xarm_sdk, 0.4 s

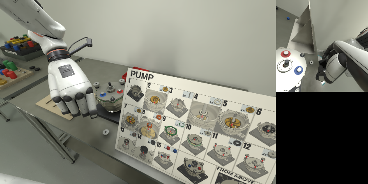R 411 28 981, -4 -3 -100, -72 -69 5, 19, tips 24 37 155, 24 95 156, 9 61 105, -14 57 94, -30 55 85. Camera 136 -216 1321, 76 17 -63, 18 -98 -5
arm.set_servo_cartesian([410.5, 28.1, 981.3, 176.9, 0.2, -45.9])
arm.set_gripper_position(121)
arm.move_thumb(24.0, 37.5, 154.8)
arm.move_index(24.2, 95.0, 156.2)
arm.move_middle(9.3, 61.4, 104.8)
arm.move_ring(-14.1, 57.2, 93.9)
arm.move_little(-30.5, 55.0, 84.9)

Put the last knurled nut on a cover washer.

arm.set_servo_cartesian([395.3, -4.5, 917.5, 176.6, -0.2, -33.7])
arm.set_gripper_position(124)
arm.move_thumb(24.0, 37.8, 154.8)
arm.move_index(24.9, 94.7, 156.2)
arm.move_middle(9.3, 61.5, 105.0)
arm.move_little(-30.3, 55.0, 85.0)
